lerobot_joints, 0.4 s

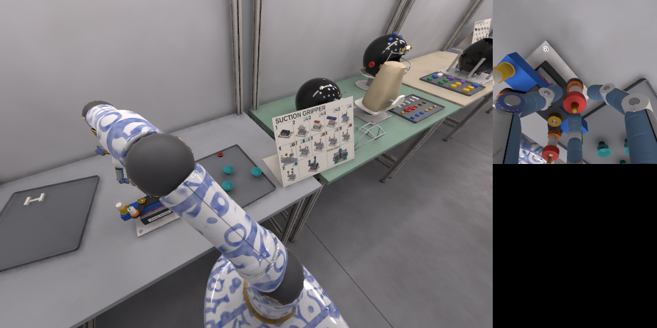R joints -39 35 -23 73 13 75 85, 546 226 149, 0 0 -100, 36 -93 0, 35, tips 0 -26 147, 22 13 147, -22 13 147. Torso joints 513. Base. Head -30 47. Camera 9 111 657, 59 -34 -73, -50 -87 0
{"j1.pos": -38.8, "j2.pos": 34.8, "j3.pos": -22.7, "j4.pos": 72.7, "j5.pos": 13.4, "j6.pos": 75.1, "j7.pos": 85.2, "grip.pos": 25, "thumb_x.pos": 0.0, "thumb_y.pos": -25.9, "thumb_z.pos": 146.7, "index_x.pos": 22.3, "index_y.pos": 12.8, "index_z.pos": 146.8, "middle_x.pos": -22.2, "middle_y.pos": 12.6, "middle_z.pos": 146.7, "t1.pos": 512.6, "forward.pos": 0.0, "left.pos": 0.0, "turn_left.pos": 0.0, "pan.pos": -30.0, "tilt.pos": 46.9}

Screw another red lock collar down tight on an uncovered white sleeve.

{"j1.pos": -33.9, "j2.pos": 33.8, "j3.pos": -14.5, "j4.pos": 72.9, "j5.pos": 8.3, "j6.pos": 74.4, "j7.pos": 38.6, "grip.pos": 25, "thumb_x.pos": 0.0, "thumb_y.pos": -26.2, "thumb_z.pos": 146.8, "index_x.pos": 22.0, "index_y.pos": 12.8, "index_z.pos": 146.4, "middle_x.pos": -22.0, "middle_y.pos": 12.1, "middle_z.pos": 146.3, "t1.pos": 512.3, "forward.pos": 0.0, "left.pos": 0.0, "turn_left.pos": 0.0, "pan.pos": -30.0, "tilt.pos": 46.9}
